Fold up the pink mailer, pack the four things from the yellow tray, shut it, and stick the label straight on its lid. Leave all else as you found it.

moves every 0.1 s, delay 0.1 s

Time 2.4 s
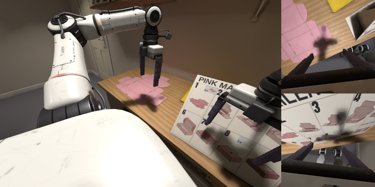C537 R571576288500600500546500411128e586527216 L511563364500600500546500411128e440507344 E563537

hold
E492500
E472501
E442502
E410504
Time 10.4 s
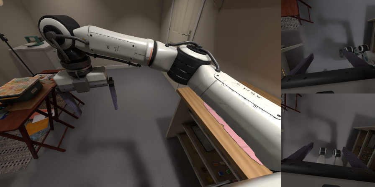C540 R458575311500600501597500525128e531526309 L370561269500600500597500525128e374506195 E486540

B568500500
B569500500
B569500500
B569500500
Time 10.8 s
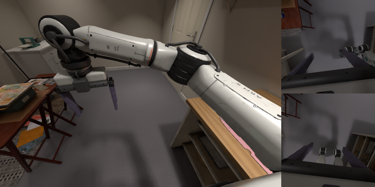C540 R458575311500600500597500525128e532526305 L370561269500600500597500525128e375506191 E486540

B567500500
B564500500
B561500500
B558500500
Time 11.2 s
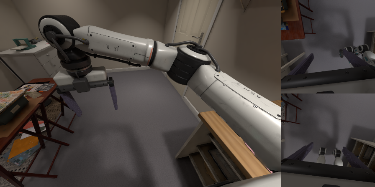C540 R458575311500600500597500525128e531526309 L370561269500600500597500525128e374506195 E486540

B553500500
B547500500
B542500500
B536500500
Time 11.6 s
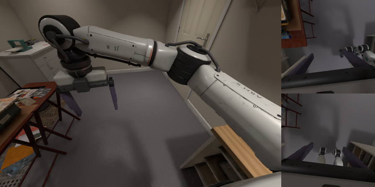C540 R458575311500600500597500525128e531526307 L370561269500600500597500525128e375506193 E486540

B529500500
B522500500
B515500500
B508500500
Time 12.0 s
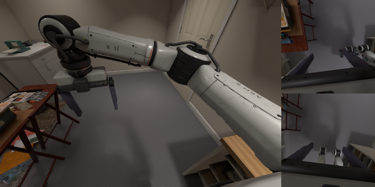C540 R458575311500600500597500525128e531525309 L370562269500600500597500525128e374506195 E486540

B502500498
B500500494
B500500488
B500500481
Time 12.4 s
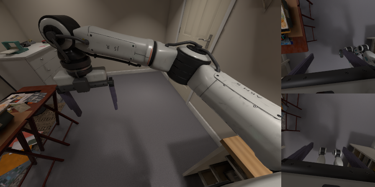C540 R458575311500600501597500525128e531526309 L370561269500600500597500525128e374506195 E486540

B500500474
R501500500 L501500501 B500500468
B501500463
B501500457
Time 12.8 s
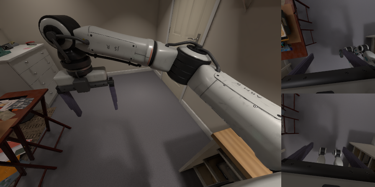C540 R458575311500600501597500525128e531526309 L370562269500600500597500525128e374506195 E486540

B500500451
B500500446
R501499500 B500500442
L500500501 B500500437
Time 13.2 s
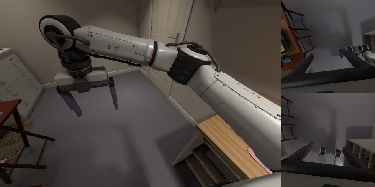C540 R458575311500600501597500525128e531526309 L370562269500600500597500525128e374506195 E486540

B500500433
B500500430
B500500427
B500500424
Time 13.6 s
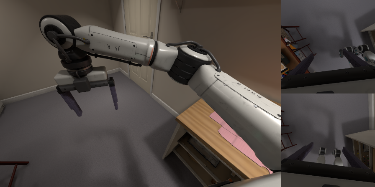C540 R459575311500600500597500525128e531526309 L370562270500600500597500525128e374506195 E486540

B500500421
L501500501 B500500419
B500500419
L500500500 B500500418
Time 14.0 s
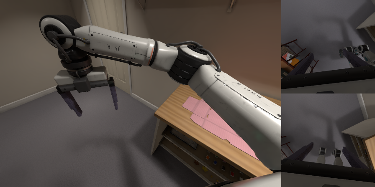C540 R458575311500600500597500525128e531526309 L370562270500600500597500525128e374505195 E486540

B500500418
B500500418
B500500419
B500500420
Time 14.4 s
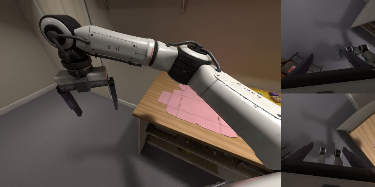C540 R458575311500600500597500525128e528526310 L370562270500600499597500525128e375506191 E486540

B500500422
B500500425
B500500428
B500500431
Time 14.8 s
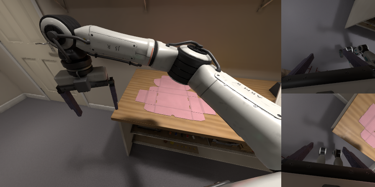C540 R458575311500600500597500525128e531526309 L370562270500600499597500525128e374506195 E486540

B500500434
B500500438
B500500443
L500500499 B500500449
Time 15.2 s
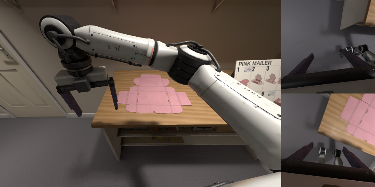C540 R458575311500600500597500525128e531526309 L370562270500600500597500525128e374506195 E486540

B500500454
B500500459
B500500465
B500500471
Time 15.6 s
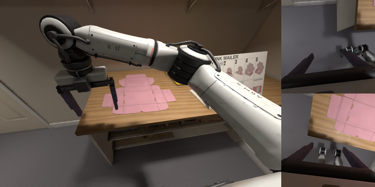C540 R458575311500600500597500525128e531526309 L370562269500600500597500525128e374506195 E486540

R499500500 L499500499 B500500477
B500500483
R499500499 B500500489
hold
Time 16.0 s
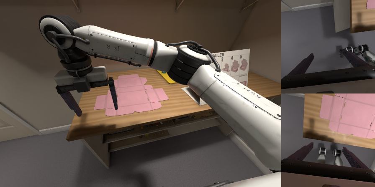C540 R458575311500600500597500525128e531525309 L370562269500600500597500525128e374506195 E486540

hold
hold
hold
L499501499500499500500
